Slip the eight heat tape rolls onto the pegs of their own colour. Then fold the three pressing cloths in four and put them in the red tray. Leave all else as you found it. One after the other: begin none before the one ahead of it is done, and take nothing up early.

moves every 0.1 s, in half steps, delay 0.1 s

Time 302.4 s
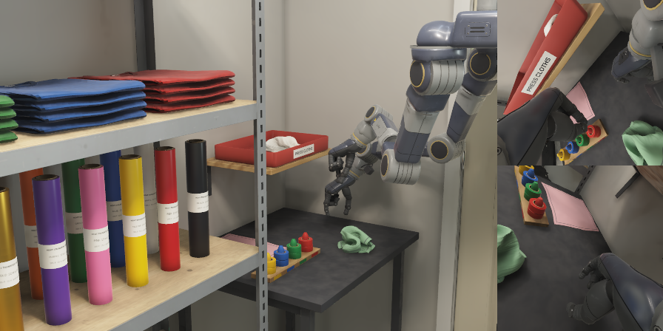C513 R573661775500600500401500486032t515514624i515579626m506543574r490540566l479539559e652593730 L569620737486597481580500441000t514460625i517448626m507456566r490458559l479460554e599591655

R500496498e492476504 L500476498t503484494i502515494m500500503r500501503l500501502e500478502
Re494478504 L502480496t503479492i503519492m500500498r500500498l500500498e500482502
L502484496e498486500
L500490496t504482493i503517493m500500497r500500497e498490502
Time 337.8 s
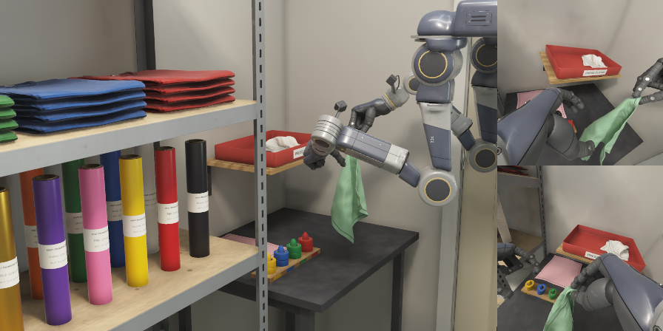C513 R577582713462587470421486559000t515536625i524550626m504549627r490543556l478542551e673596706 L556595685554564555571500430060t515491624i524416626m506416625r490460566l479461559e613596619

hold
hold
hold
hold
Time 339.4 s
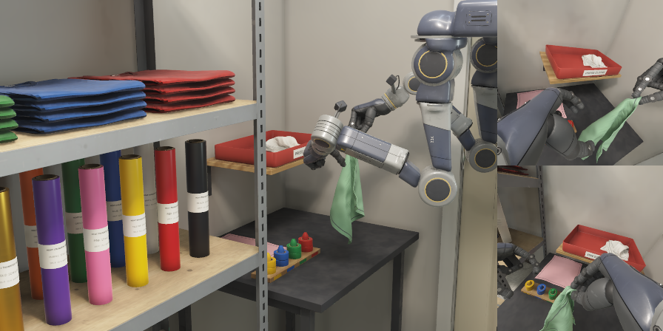C513 R577582713462587470421486559000t515536625i524550626m504549627r490543556l478542551e673596706 L556595685554564555571500430060t515491624i524416626m506416625r490460566l479461559e613596619

hold
hold
hold
hold
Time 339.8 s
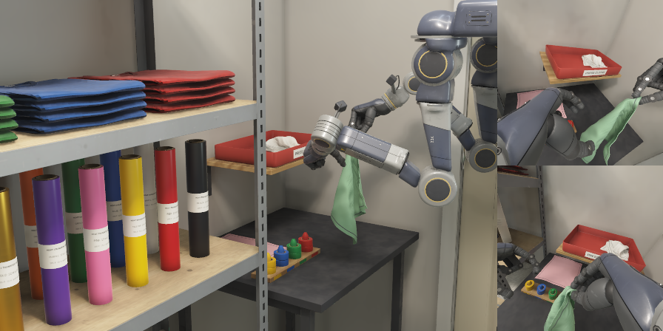C513 R577582713462587470421486559000t515536625i524550626m504549627r490543556l478542551e673596706 L556595685554564555571500430060t515491624i524416626m506416625r490460566l479461559e613596619

hold
hold
hold
hold
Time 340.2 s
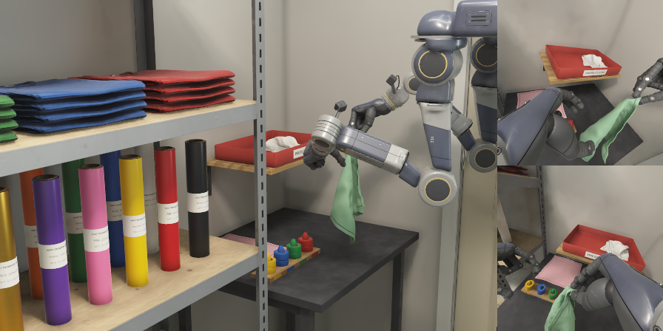C513 R577582713462587470421486559000t515536625i524550626m504549627r490543556l478542551e673596706 L556595685554564555571500430060t515491624i524416626m506416625r490460566l479461559e613596619

hold
hold
hold
hold
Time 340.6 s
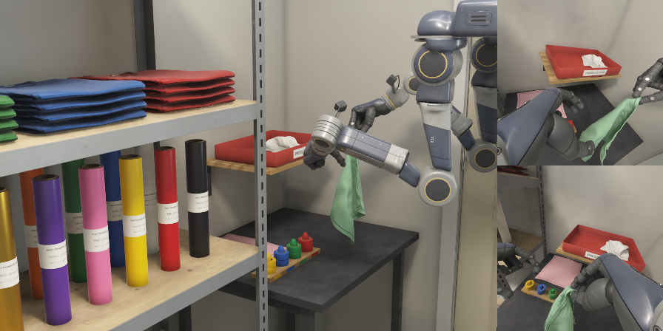C513 R577582713462587470421486559000t515536625i524550626m504549627r490543556l478542551e673596706 L556595685554564555571500430060t515491624i524416626m506416625r490460566l479461559e613596619

hold
hold
hold
hold
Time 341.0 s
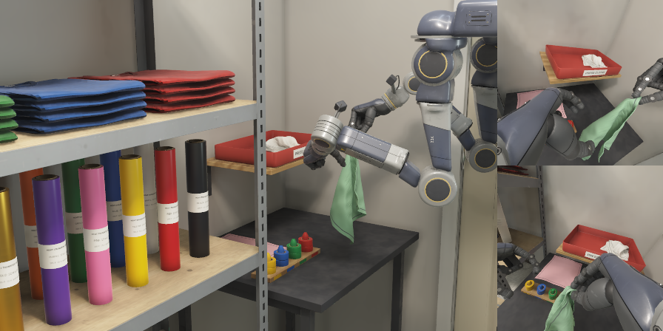C513 R577582713462587470421486559000t515536625i524550626m504549627r490543556l478542551e673596706 L556595685554564555571500430060t515491624i524416626m506416625r490460566l479461559e613596619

hold
hold
hold
hold
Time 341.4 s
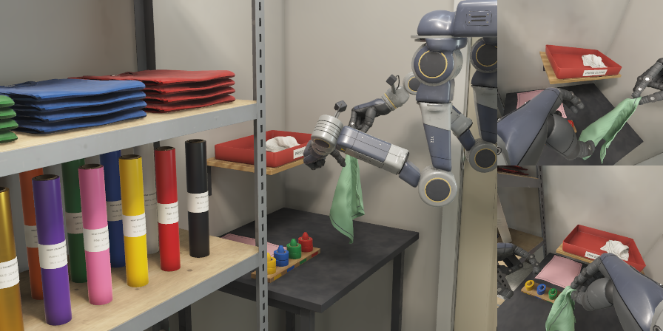C513 R577582713462587470421486559000t515536625i524550626m504549627r490543556l478542551e673596706 L556595685554564555571500430060t515491624i524416626m506416625r490460566l479461559e613596619

hold
hold
hold
hold
